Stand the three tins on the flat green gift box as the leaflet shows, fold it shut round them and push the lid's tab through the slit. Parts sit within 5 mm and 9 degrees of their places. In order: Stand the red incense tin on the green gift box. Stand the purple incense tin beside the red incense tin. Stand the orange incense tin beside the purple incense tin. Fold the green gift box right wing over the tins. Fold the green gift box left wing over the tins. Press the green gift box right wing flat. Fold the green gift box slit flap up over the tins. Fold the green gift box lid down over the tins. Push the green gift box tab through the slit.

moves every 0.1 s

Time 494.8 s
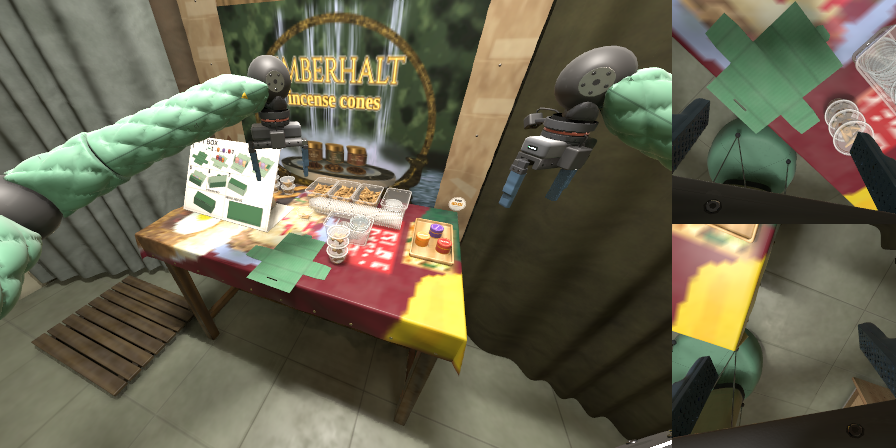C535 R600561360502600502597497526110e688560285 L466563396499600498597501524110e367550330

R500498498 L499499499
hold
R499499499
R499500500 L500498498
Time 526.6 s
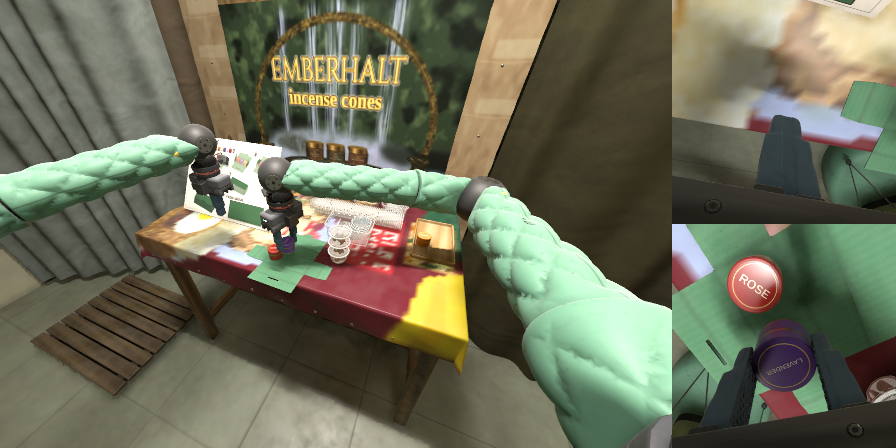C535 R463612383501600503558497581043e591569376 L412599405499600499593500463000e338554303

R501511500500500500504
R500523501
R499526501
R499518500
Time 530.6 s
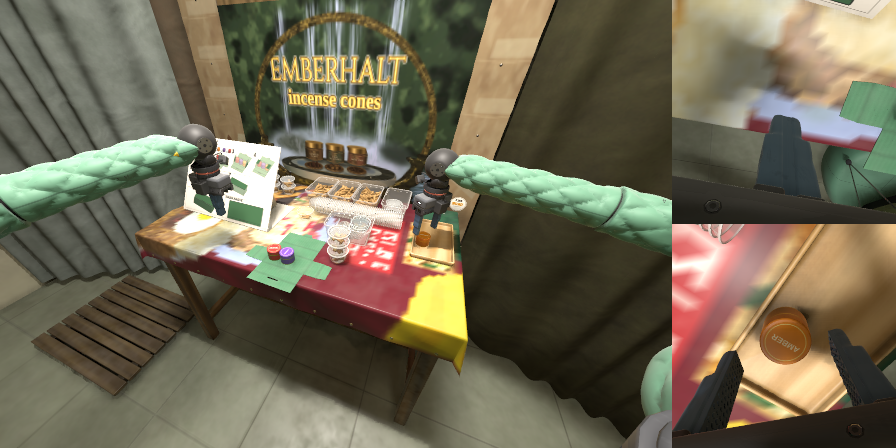C535 R571614405501600502587498549068e669564322 L411598406499600499593501463000e337555304

hold
hold
hold
hold
R498498499
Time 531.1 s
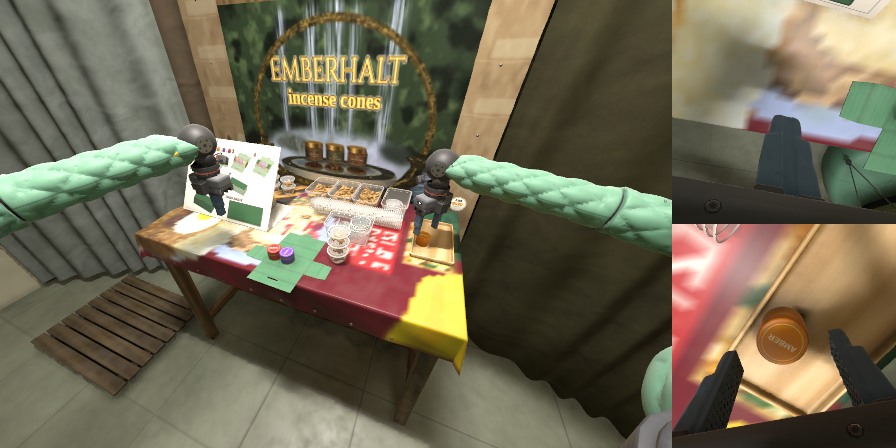C535 R571614405501600502587498549068e670564322 L411598406499600499593501463000e337555303

hold
hold
hold
R500507498
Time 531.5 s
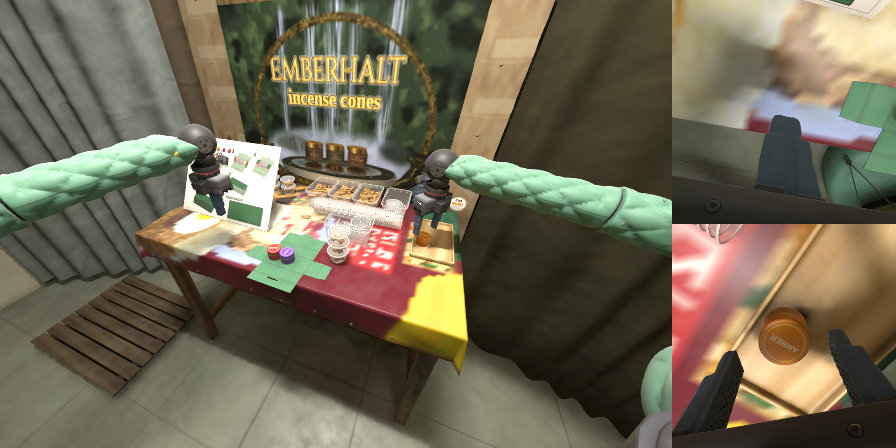C535 R571614405501600502587498549068e670564323 L411598406499600499593500463000e337555303

R500516498
R500520497
R499517498
R499511498
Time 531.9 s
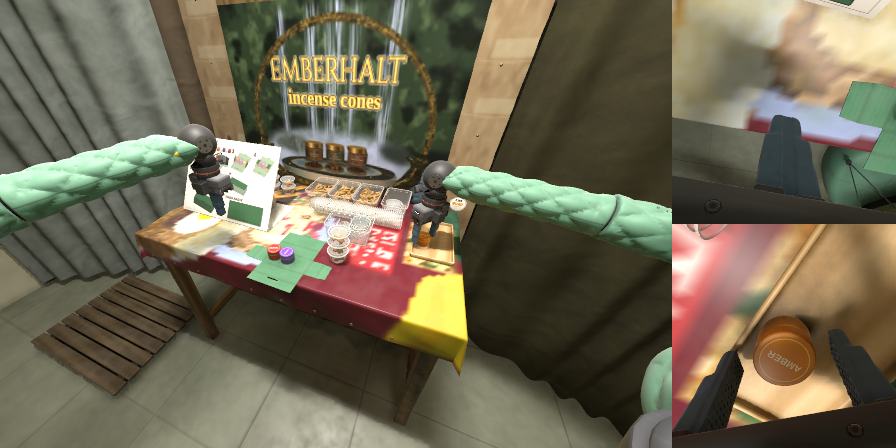C535 R571622404502600502587498549068e670566322 L411598406499600499593501463000e337555304

hold
hold
hold
R500497499500500500468
hold
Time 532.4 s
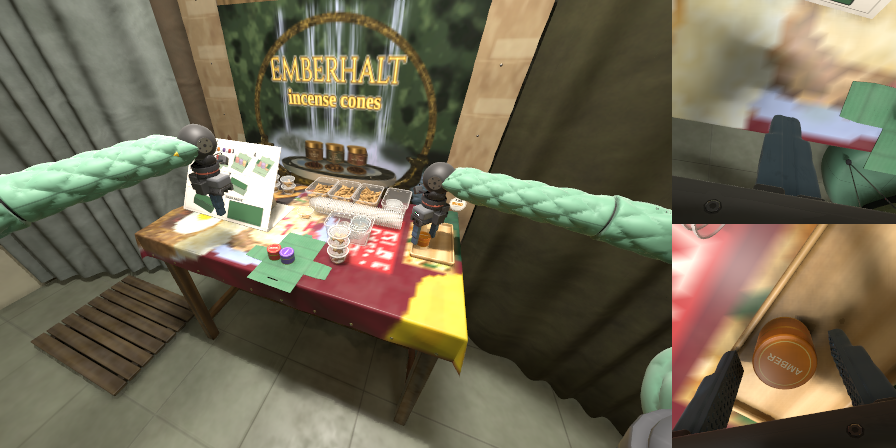C535 R571623404501600502587498549068e670567322 L411598406499600499593501463000e337555304

hold
hold
R499498498
hold
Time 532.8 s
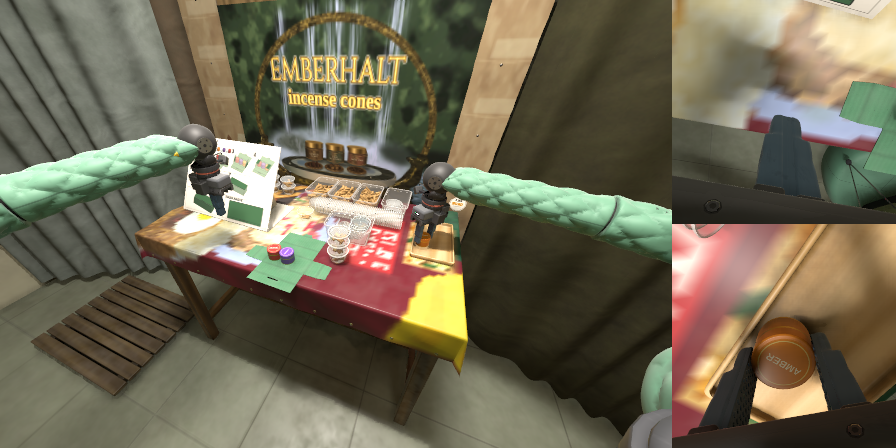C535 R571623404501600502587498549043e670567322 L411598406499600499593501463000e337555303

R499498499500500500492
R499497499
R499492499
R499485499
R499476499
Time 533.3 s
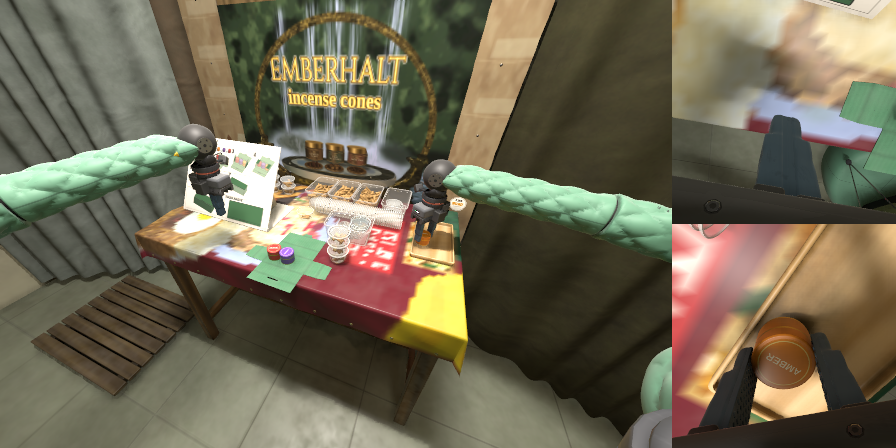C535 R571620404501600502587498549042e670566322 L411598406499600499593501463000e337555303

R499468499e497490506
R499471499e496493506
R500483499e497497505
Re496501505
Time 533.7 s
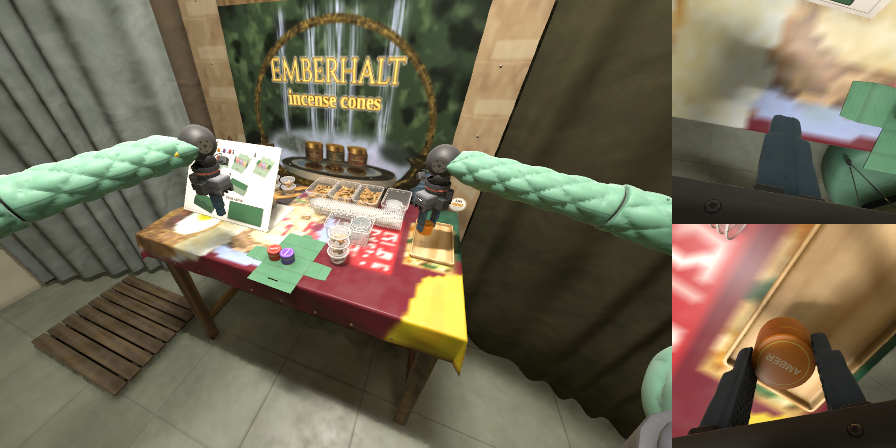C535 R571610404501600502587498549042e670563323 L412598406499600500593501463000e337555304

hold
R499498499
hold
hold
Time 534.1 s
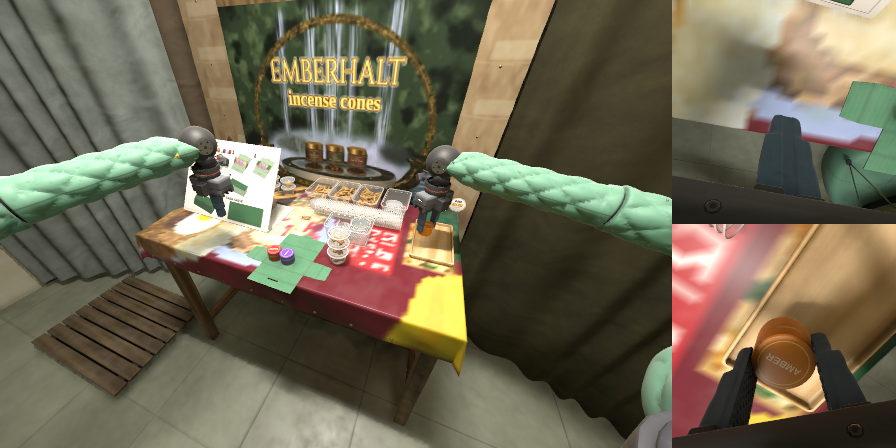C535 R571611404501600502587498549042e670564322 L411599406499600499593501463000e337555303

R484492496501498500500 L504502498
R469487492501497500500 L508506497
R458481489500495500500 L509509497500501500500
R455478487500495500500e476498530 L509510496
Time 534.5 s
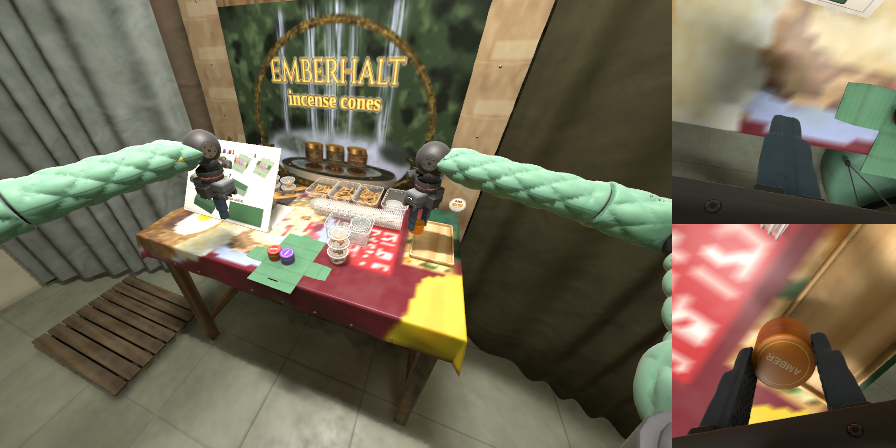C535 R560607402501600503585498552042e665565328 L414602405499600499593501462000e338556304

R453475486500494500500e473494532 L510510495500500500500
R452474485500494500500 L510510494
R450474485500494500500 L509509494
R450477486500495500500 L509510494
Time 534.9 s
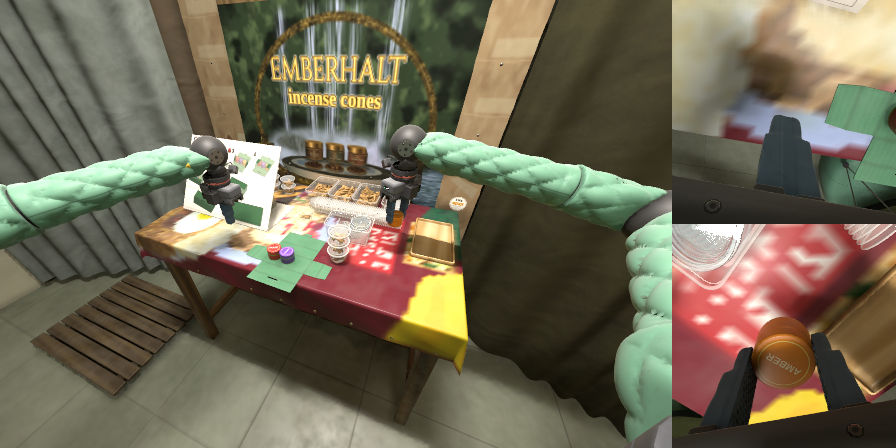C535 R540596396501600503580497560042e655561341 L418606403499600499593501462000e339558305

R449482486500495500500 L509510494
R449487486500494500500 L509509495
R447490486500494500500e457497533 L509509495
R447493487500494500500e457497531 L509509496
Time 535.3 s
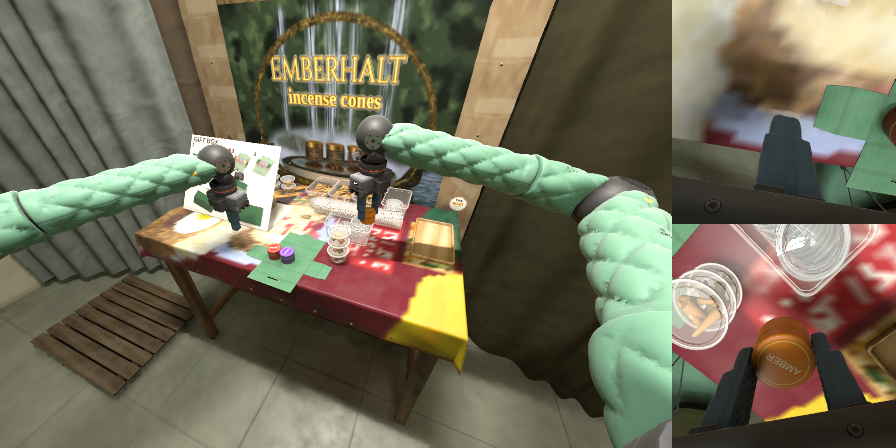C535 R519591390502600503575497566042e639560354 L423611401499600499593501462000e340560306

R447495487500494501500e456499529 L509509495
R446498486500494501500 L509510494
R445497486500494500500 L508508495
R446500485500495500500 L506507495
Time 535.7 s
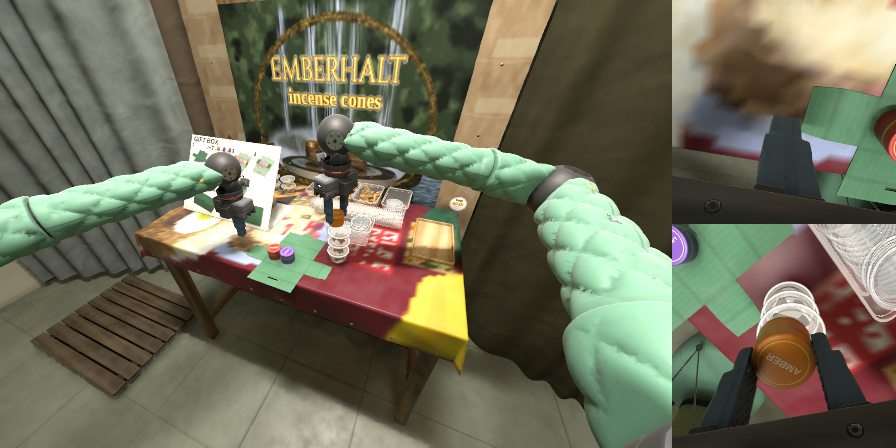C535 R496590384501600503569497572042e620558365 L427615399499600499593501462000e341562307

R451508487500495500500 L503503497
R459520489500494501500
R470533492500494501500e474520509 L501499499
R480542494500494501500e482521505
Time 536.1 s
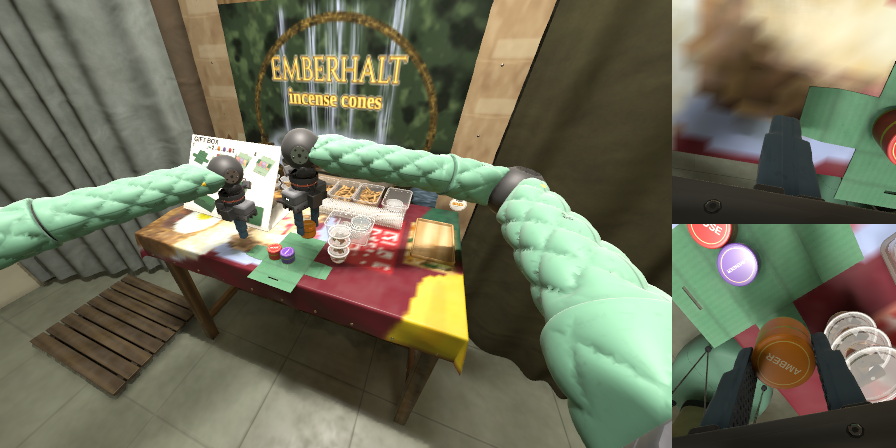C535 R479598380501600502563498578042e605563372 L428616399499600499593501462000e341563307

R487540495500495500500
R491532496501496500500
R494516498
R499505499
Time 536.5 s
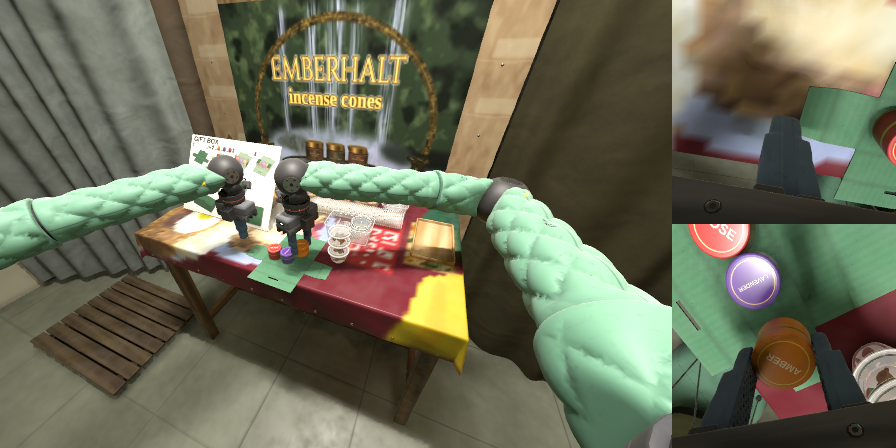C535 R474612378501600503558497581042e601569373 L428616399499600499593501462000e341563307

R501499499
hold
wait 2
R501499499
R502499499
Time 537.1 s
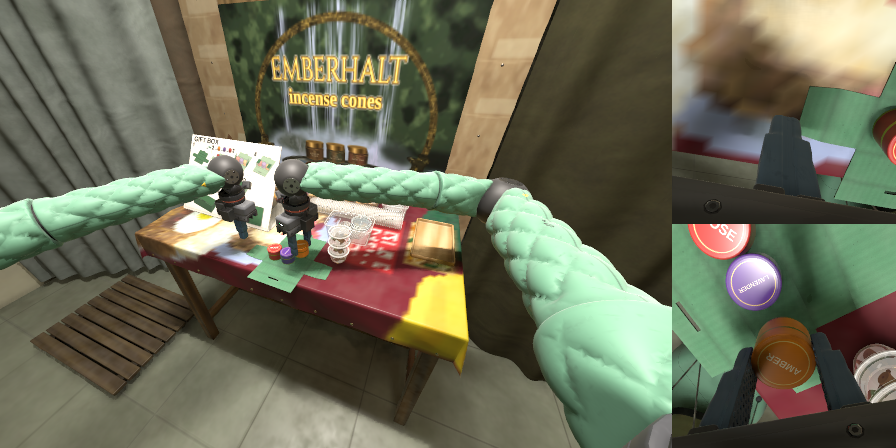C535 R474612378501600503558497581042e601569373 L428616399499600499593500462000e341563307

hold
hold
hold
R500512500500500500504
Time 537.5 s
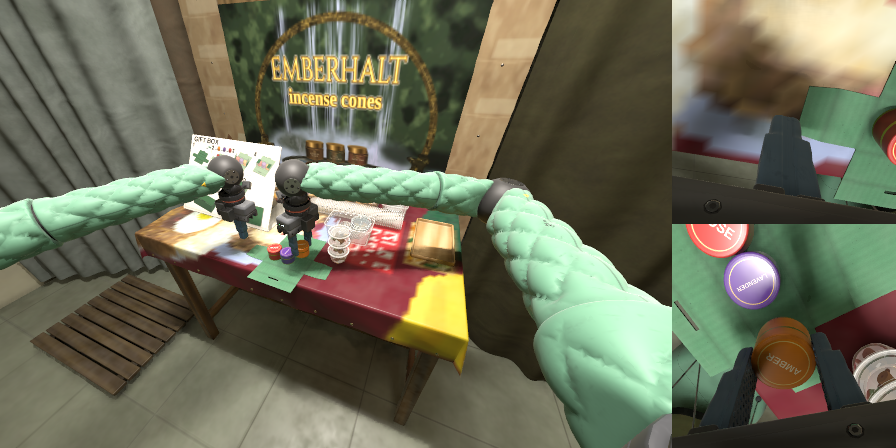C535 R474612378501600503558497581042e602569373 L428616399499600499593501462000e341563307

R499524501
R498526500
R498517499
R498511499
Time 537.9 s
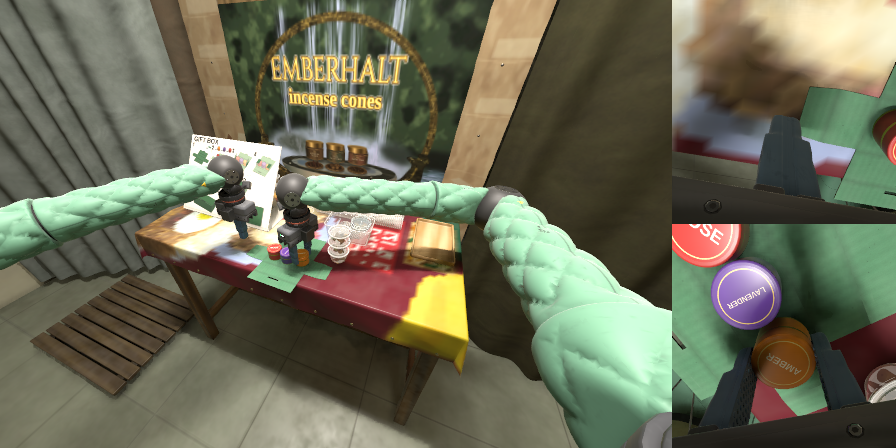C535 R474622379501600503558497581043e601575372 L428616399499600499593500462000e341563307

R498506499
hold
R500501499500500500520
hold
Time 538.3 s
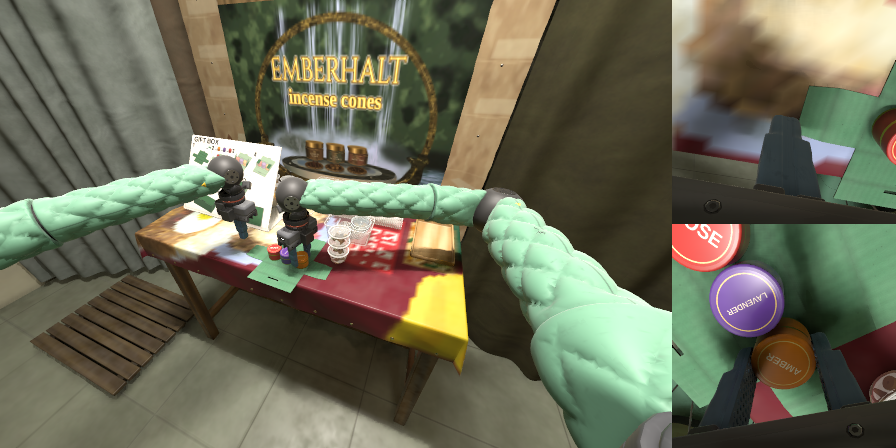C535 R473623379501600503558497581043e601575372 L428616399499600499593501462000e341563307

hold
R500500499
hold
hold
hold
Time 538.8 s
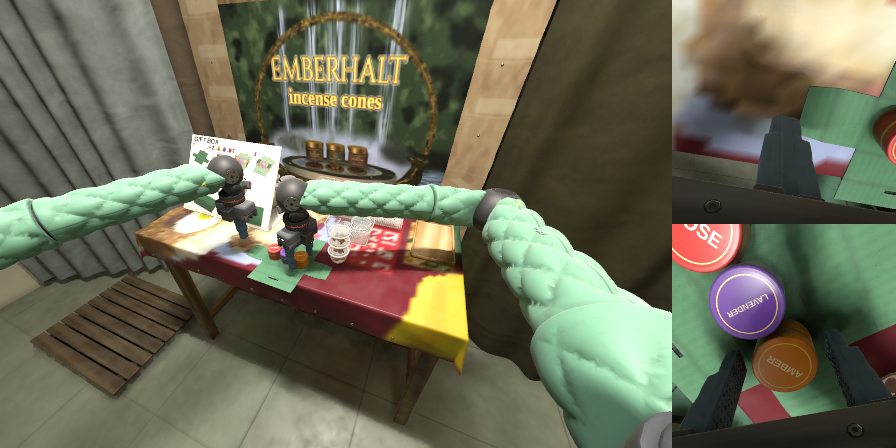C535 R473624379501600503558497581063e601576372 L428616399499600499593501462000e341563307

hold
R500483500
R501467499500502500460
R507463495501509501460e505484500
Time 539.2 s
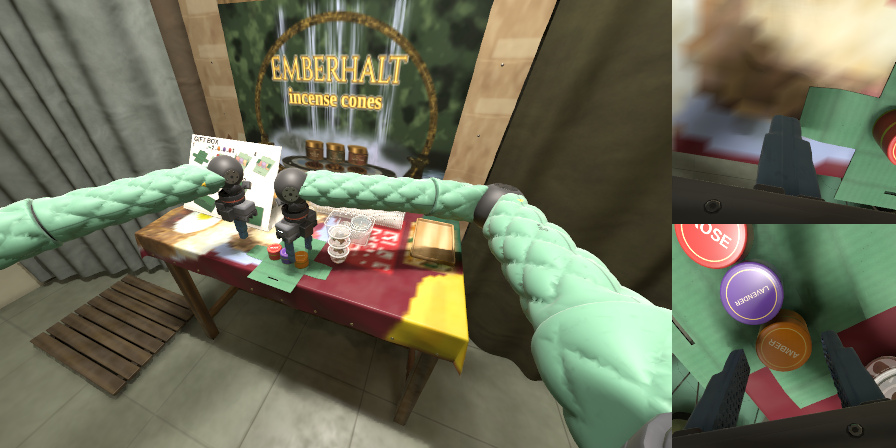C535 R473615378501600503560497580046e600573372 L428616399499600499593500462000e341563307

R514471491503517501460e513488497
R521483489504525501465e517493495
R524494487505529501500
R525499486505531501500
